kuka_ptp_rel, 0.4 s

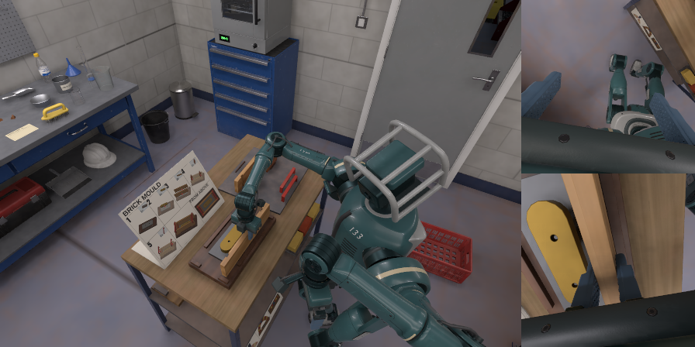R joints 101 37 -104 103 -83 82 11, 448 -144 102, -1 -1 -100, -80 60 0, 20. L joints -10 132 47 104 -40 105 -137, 321 266 403, 0 0 -100, 0 -100 0, 110. Torso joints 384. Base. Camera 474 570 1135, -8 -72 -69, -99 11 0

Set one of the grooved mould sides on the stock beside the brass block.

R: PTP_REL {A1 -0.67, A2 -1.20, A3 -0.44, A4 -1.08, A5 -0.43, A6 0.06, A7 0.15}
R: GRIP(0.0)
